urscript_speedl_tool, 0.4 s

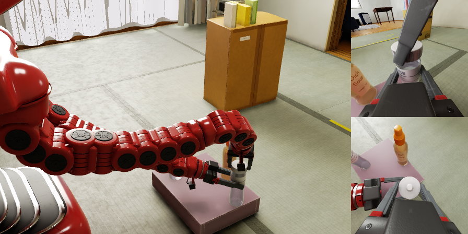R 234 845 1149, 10 88 46, 98 0 -21, 56. L 238 914 1149, 94 34 2, 3 0 -100, 53. Camera 1100, 0 49 87, 100 -1 0

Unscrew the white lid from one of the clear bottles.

speedl(in_tool([0.007, 0.000, -0.012, 0.00, 0.00, 0.00]), a=5) # right
rq_move(108) # right
speedl(in_tool([0.000, 0.000, 0.000, 0.00, 0.00, 0.00]), a=5) # left
rq_move(116) # left
